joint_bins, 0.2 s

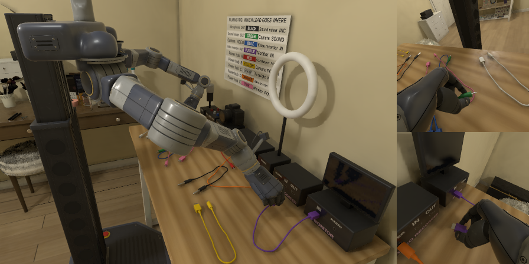R joints 60 80 -121 89 -150 63 -39, 543 -393 43, 37 11 -92, 28 -96 0, 5, tips 16 32 124, 16 60 125, 7 44 63, -10 41 57, -22 42 52. L joints 44 81 -112 62 120 -97 -108, 397 292 68, -26 22 -94, 64 77 0, 0, tips 16 -36 124, 16 -58 125, 6 -45 62, -10 -42 56, -22 -42 51. Torso joints 578. Base. Camera 131 -900 567, 27 87 -43, 96 -29 0

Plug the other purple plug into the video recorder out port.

113 125 137 116 138 145 136 0 128 128 128 128 128 128 128 128 128 128 128 128 128 128 128 128 128 128 128 128 128 128 0 128 128 128 128 128 128 128 128 128 128 128 128 128 128 128 128 128 128 128
